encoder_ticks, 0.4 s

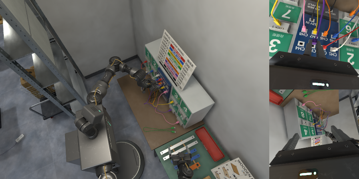R joints 79 56 -82 109 -40 16 70, 541 -171 399, 18 80 -57, -98 22 0, 110. L joints 75 60 -81 115 -64 -45 141, 589 395 327, 67 11 -74, -16 99 0, 15. Torso joints 924. Base. Camera 308 -339 1643, 5 50 -86, 96 -26 -10
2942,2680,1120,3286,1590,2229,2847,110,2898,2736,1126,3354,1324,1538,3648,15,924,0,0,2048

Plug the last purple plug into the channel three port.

2942,2680,1120,3286,1590,2228,2847,110,2893,2726,1134,3311,1354,1549,3614,0,924,0,0,2048
